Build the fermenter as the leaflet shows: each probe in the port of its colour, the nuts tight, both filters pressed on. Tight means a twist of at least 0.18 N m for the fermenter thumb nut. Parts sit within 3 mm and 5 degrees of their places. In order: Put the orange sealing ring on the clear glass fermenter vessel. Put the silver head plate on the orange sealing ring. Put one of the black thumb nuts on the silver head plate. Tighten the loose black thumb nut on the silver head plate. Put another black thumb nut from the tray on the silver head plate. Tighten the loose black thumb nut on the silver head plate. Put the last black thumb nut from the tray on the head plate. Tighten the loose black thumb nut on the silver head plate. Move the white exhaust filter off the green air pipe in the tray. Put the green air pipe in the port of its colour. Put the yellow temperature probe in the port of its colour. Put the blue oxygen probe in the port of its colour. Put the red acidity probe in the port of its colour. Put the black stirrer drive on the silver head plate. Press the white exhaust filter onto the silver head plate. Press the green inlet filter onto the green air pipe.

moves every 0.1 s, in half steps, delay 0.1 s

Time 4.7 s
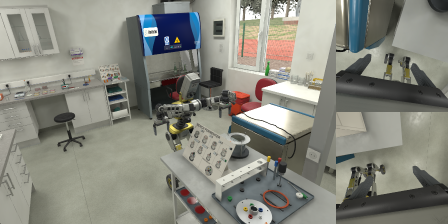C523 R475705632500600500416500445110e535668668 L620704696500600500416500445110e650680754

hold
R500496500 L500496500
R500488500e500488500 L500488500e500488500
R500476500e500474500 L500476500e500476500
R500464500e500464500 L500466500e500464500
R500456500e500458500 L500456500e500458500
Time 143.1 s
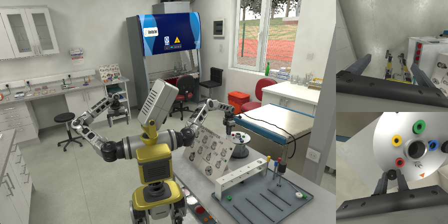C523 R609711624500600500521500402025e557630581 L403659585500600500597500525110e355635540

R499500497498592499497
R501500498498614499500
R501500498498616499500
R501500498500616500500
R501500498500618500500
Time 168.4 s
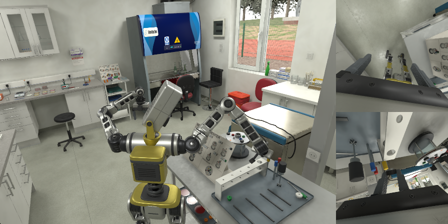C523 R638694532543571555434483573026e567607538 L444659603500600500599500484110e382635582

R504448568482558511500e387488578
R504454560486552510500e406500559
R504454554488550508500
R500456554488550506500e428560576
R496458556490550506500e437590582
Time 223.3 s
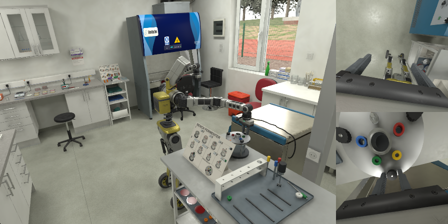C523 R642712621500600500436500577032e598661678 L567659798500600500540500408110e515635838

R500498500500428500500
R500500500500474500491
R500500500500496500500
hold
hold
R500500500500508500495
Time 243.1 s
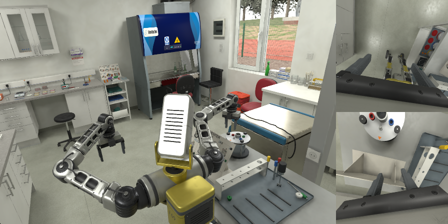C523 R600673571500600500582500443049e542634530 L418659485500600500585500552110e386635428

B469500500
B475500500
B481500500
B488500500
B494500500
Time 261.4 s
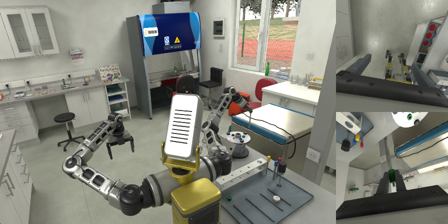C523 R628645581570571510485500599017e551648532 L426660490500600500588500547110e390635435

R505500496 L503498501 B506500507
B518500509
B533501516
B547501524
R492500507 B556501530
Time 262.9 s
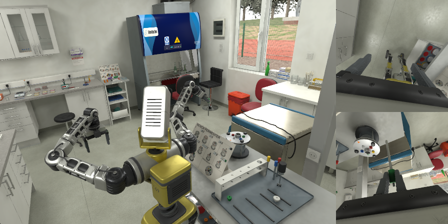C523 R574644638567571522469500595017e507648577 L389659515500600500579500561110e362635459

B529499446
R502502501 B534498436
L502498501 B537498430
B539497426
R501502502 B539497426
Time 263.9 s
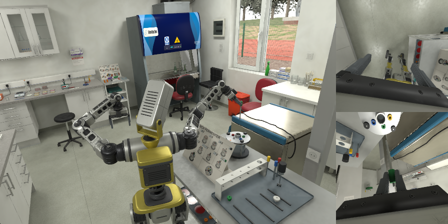C523 R630645611569571489516500599017e543648586 L410660584500600500598500519110e360635545

B508500483
R496498501 L496500495
hold
hold
hold
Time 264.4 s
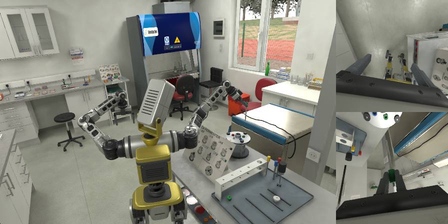C523 R634645607569571486520500598017e545648586 L413660589500600500599500515110e361635550

hold
hold
hold
Re491488502
R500498500e477470503
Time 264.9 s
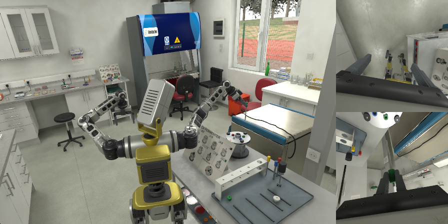C523 R634645607569571486520500598017e545647586 L413660589500600500599500515110e361635550

Re468456503
Re469452500
Re472450497
R500500500e476448493
Re480448488
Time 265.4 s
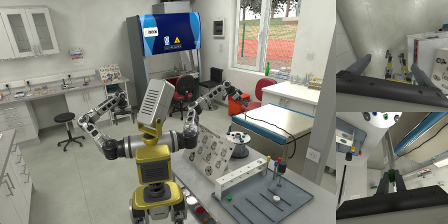C523 R634644607569571486520500598017e537634585 L413659589500600500599500515110e361635550

Re486450486
Re489450483
Re492450481
Re498452478
Re502454475
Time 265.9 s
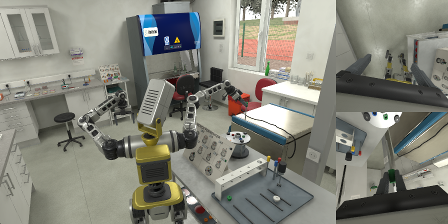C523 R634645607569571486520500598017e535621581 L413660589500600500599500515110e361635550

Re507456474
Re510458474
Re513462471
Re517464470
Re514474476
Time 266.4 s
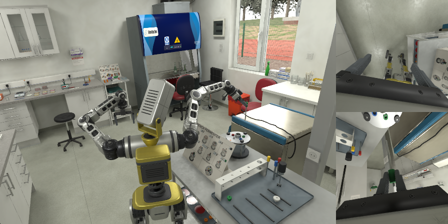C523 R634645607569571486520500598017e537610573 L413660589500600500599500515110e361635550

hold
hold
hold
R501530502
R501560504
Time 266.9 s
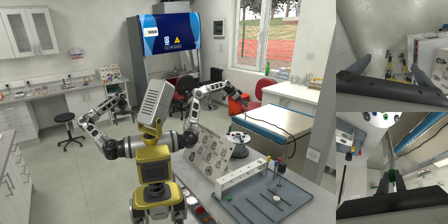C523 R634646607569571486520500598017e538610573 L413660589500600500599500515110e361635550

R500584510500498500500
R500590513
R502590512500498500500e501532520
R503586510e505532519
R504572507e504530517
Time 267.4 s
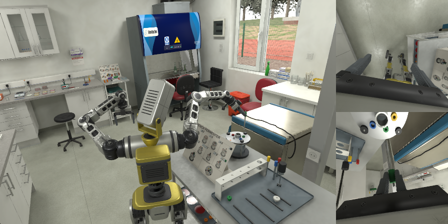C523 R635669610569571487519500598017e537618578 L413660589500600500599500515110e361635550

R501556504e503524513
R498532501e501514507
R498512501
hold
hold
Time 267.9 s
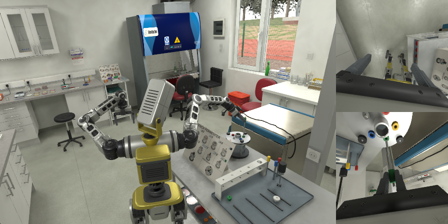C523 R635677610569571487519500598017e537622580 L413660589500600500599500515110e361635550

hold
hold
hold
R500500497
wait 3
R500504503
R501508504
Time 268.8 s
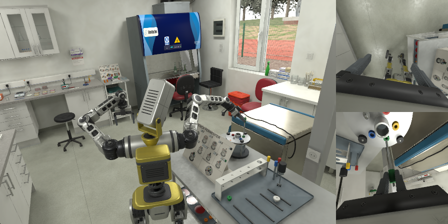C523 R635678610569571487519500598017e537622580 L413660589500600500599500515110e361635550

R501510502
R500510500
R498510501
R498508501
R500508500
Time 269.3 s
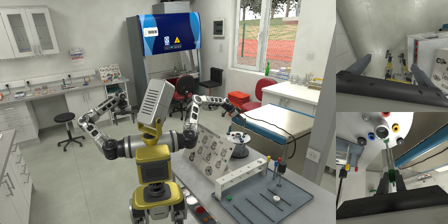C523 R635680611569571487519500598017e538623581 L413660589500600500599500515110e361635550

R499510498
hold
hold
hold
R500528500500496500500
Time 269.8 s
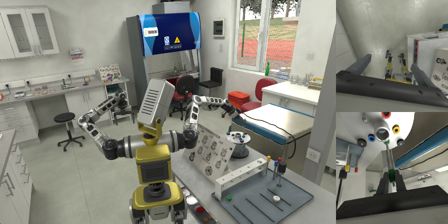C523 R635681610569571487519500598017e537624582 L413660589500600500599500515110e361635550

R500558500500494500500
R500574500500494500500
R501572502500494500500
R501570502500492500500
R500566503501492502500
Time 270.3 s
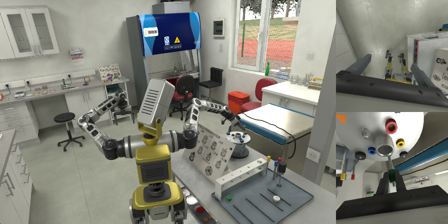C523 R635699611570571491513500599017e538632585 L413660589500600500599500515110e361635550

R498550501
R500532500
R498520501
R498514501
R498508501
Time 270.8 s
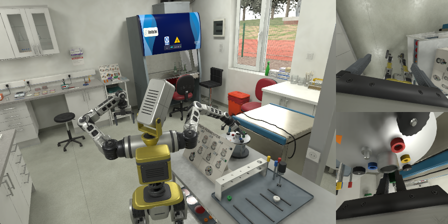C523 R635708610570571492511500599017e539637586 L413660589500600500599500515110e361635550

hold
hold
hold
R500500500500498500515
R500500500500498500513
R500500500500500500500
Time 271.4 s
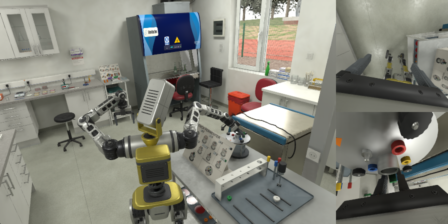C523 R635708611570571493510500599031e539637586 L413660589500600500599500515110e361635550

hold
hold
R500500500
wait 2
R486472499
R472444497500502500500e472454492
R464430491501516502500e468454493
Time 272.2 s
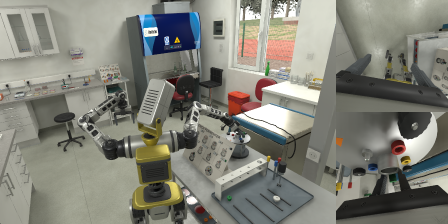C523 R633704611570571493511500599030e536632585 L414660590500600500599500515110e361635550

R467436478501534504500e475472495
R477456462505550509500e498484494
R487474443510560515500e522490492
R495486431516566516500e537490488
R500492428520566515500
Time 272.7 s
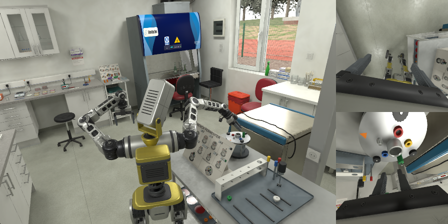C523 R627692601557577471548497588030e536627583 L413660589500600500599500515110e361635550

R503498428523564515500
R504502429526562512500
R505506431529562510500
R507506432532560510504
R509504433535560508500
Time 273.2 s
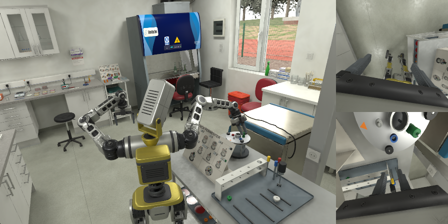C523 R627692582528590467589489544030e548621577 L413660589500600500599500515110e361635550

R513504430535558505497e544462456
R515504433535558505500e543460452
R518504434537558504500
R521504434536558499500
R521504434534560498500
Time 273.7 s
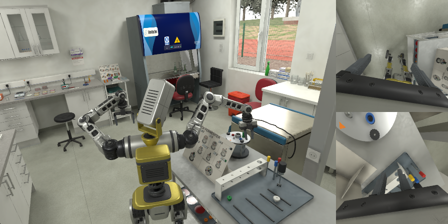C523 R631693564511599489598488488031e559612564 L413660589500600500599500515110e361635550

R525504436534560498500
R529506435533560496500
R532510435529560494500e532486451
R536512437526562491500e528490456
R539516440524564488500e525498464
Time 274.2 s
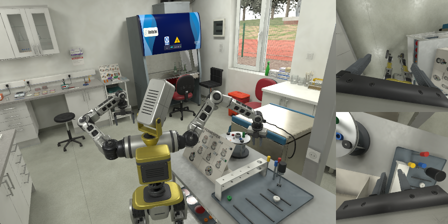C523 R639695547515598512576496435031e568608552 L413660589500600500599500515110e361635550

R540520441519562485500e522504474
R537526457514548486500
R532530473510534487500
R520522486505518491500
hold
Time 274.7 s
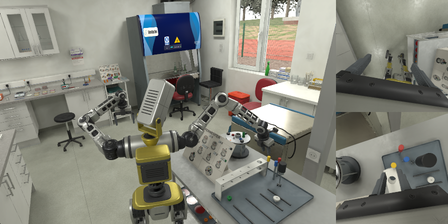C523 R648701536533593515540501408031e573610546 L413660589500600500599500515110e361635550

hold
hold
R507522505
R515544509
R520554509499500498500
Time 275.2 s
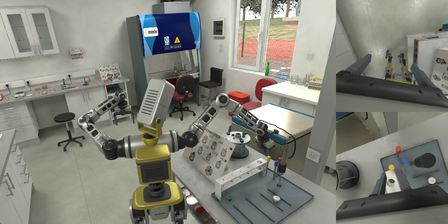C523 R649704536534593515539501408031e576612546 L413660589500600500599500515110e361635550

R519548508
R514536507
R509524505
R507512502
hold
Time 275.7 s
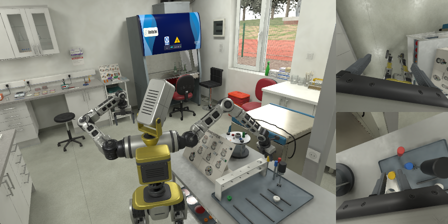C523 R653715538535593515539500408031e580618545 L413660589500600500599500515110e361635550

R500500500
R498500501500500500469
hold
hold
hold
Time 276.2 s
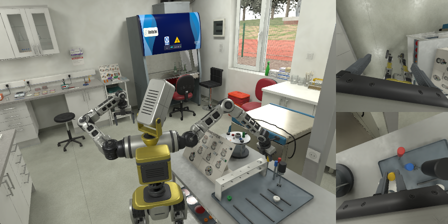C523 R653715538535593515539500408018e580618545 L413660589500600500599500515110e361635550

R500498500
R501486502
R504468502
R508440504
R511418507
R508402506e470470511
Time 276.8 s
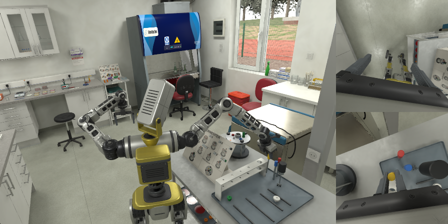C523 R654706538535592515539500408018e576615548 L413660589500600500599500515110e361635550

R503398503e469466507
R501404502
R503418503
R501454502
R501484502
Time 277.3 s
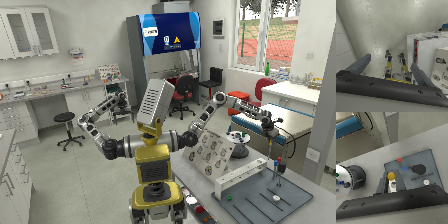C523 R655682539535593515539500408018e570609550 L413660589500600500599500515110e361635550

hold
hold
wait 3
R500502500
hold
hold
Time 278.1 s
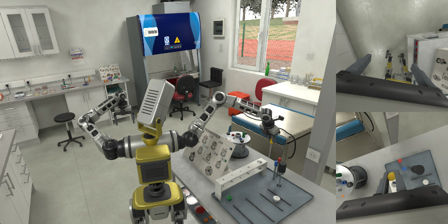C523 R655681539535593515539500408018e570609550 L413660589500600500599500515110e361635550

hold
R493490524500494500500
R485478548500486500500
R477466579500478500500
R470460599502474499500
R468458609503474497500e460484520
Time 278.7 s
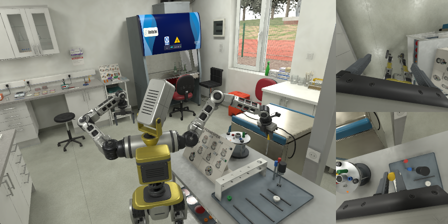C523 R652676552533592519550500413018e564606554 L413660589500600500599500515110e361635550

R466460610503474497500e463486518
R468464609504474499500
R471468609502474499500
R469472611502472499500
R466472613502472499500
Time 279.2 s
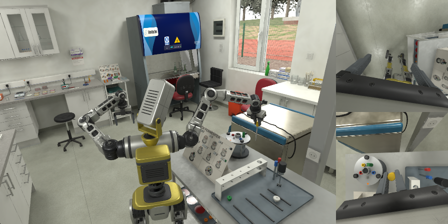C523 R644667581529592528569500428018e556606560 L413660589500600500599500515110e361635550

R466474613502472499500
R465478612502470499500e498514517
R464494610502468499500e506520516
R464512604500466500500e511530520
R470542587500468500500
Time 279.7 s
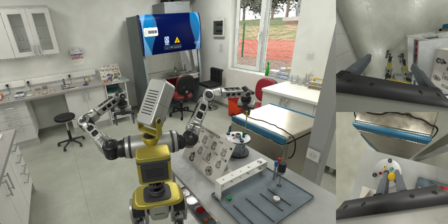C523 R634663611521591535586500449018e556611566 L413660589500600500599500515110e361635550

R480562563501474502500
R490566534501484502500
R496552514
R497530500
R499510498
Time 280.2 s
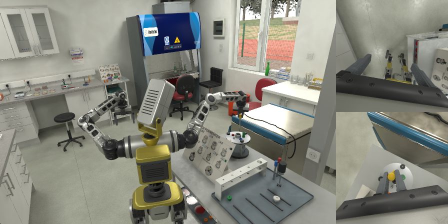C523 R630677622514591538593500464018e558618570 L413660589500600500599500515110e361635550

R500502500
hold
hold
hold
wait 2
R497510500
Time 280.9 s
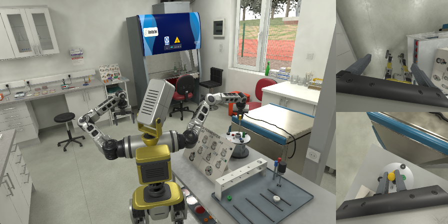C523 R630677622514591538593500464018e558618570 L413660589500600500599500515110e361635550

R496518501
R497520503
R500520503
R501538502
R501556502500500500500
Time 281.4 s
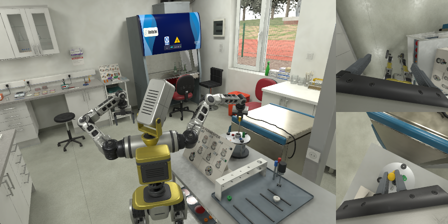C523 R630682623515591538593500464018e558620571 L413660589500600500599500515110e361635550

R501570502
R500572500
R500572500e514524504
R500568500
R500552500
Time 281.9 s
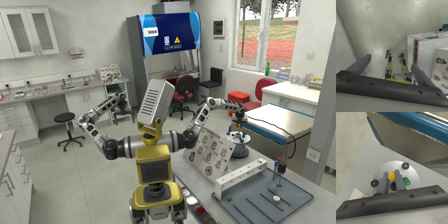C523 R630700623515591538593500464018e560627573 L413660589500600500599500515110e361635550

R500534500
R498522501
R498516501
R498510501
hold
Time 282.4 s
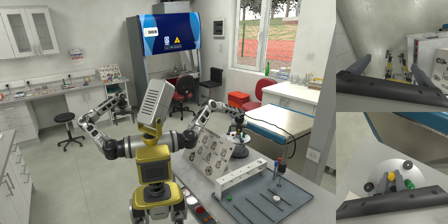C523 R630708623515591538593500464018e561630574 L413660589500600500599500515110e361635550

hold
hold
R500502500500498500515
R500502500500498500511
R501502502500500500500
R500500500
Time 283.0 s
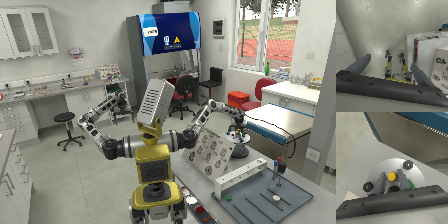C523 R630708623515591539593500464028e561630574 L413660589500600500599500515110e361635550

hold
hold
hold
R495470488
R493442472
R494426448498500501500
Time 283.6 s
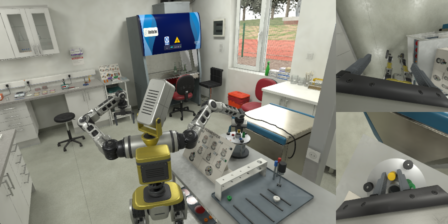C523 R629704621515591539593500464029e559625573 L414660590500600500599500515110e361635550

R503430425495500504504
R521452403491498505500
R535478386488496507500e530472457
R541498376488496507500e543486454
R541506373488496507500e544494456
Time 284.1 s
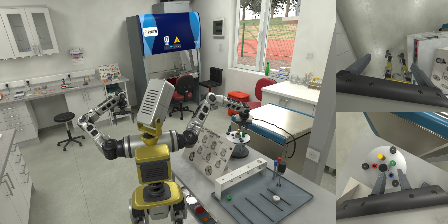C523 R633692597511594533594501466033e563614563 L413660589500600500599500515110e361635550

R541512373487498506500e547504459
R545514375488498505503
R545514375490496503500
R545512375491496502496
R548514375490498500500
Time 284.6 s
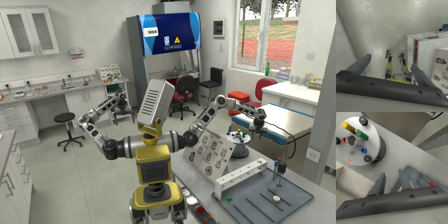C523 R645695564505597524595502469036e575617551 L413660589500600500599500515110e361635550

R551518376490498500500
R552522377490498500500
R548528383492498499500
R539534409492498499500
R527534439493498501500
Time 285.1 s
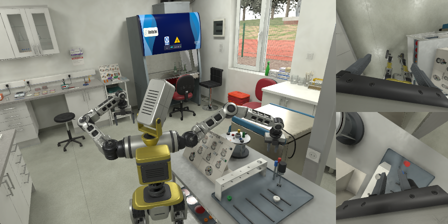C523 R657701532504599516596501471032e588628538 L413660589500600500599500515110e361635550

R514522470
hold
hold
hold
hold
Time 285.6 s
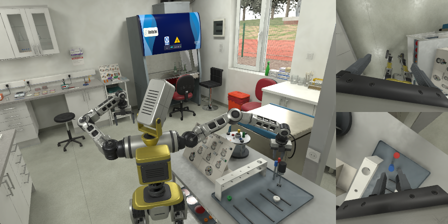C523 R660704526504599514596500471032e590632535 L413660589500600500599500515110e361635550

hold
R500520503499500498500
R499542506
R499556506
R501552507
